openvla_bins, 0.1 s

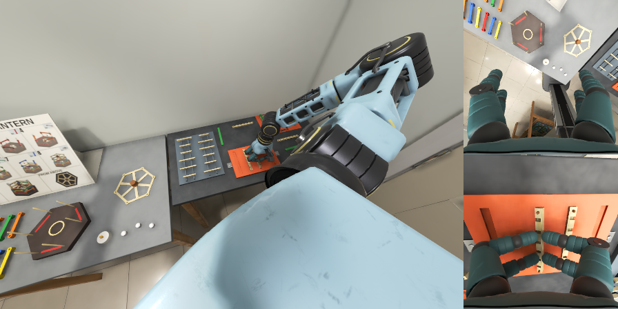R 117 20 722, -10 57 81, -96 17 -24, 4, tips 19 -11 108, 19 9 108, -19 9 108, -19 -10 108. L -521 72 251, 0 55 83, 69 -61 40, 112, tips 19 66 131, 19 -66 131, -19 -66 131, -19 66 131. Base. Head -47 57. Camera 1430, 0 -55 -84

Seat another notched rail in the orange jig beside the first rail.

128 127 127 126 121 132 37 128 128 128 128 128 128 128 128 128 128 128 128 128 128 128 128 128 128 255 128 128 128 128 128 128 128 128 128 128 128 128 128 128 128 128 128
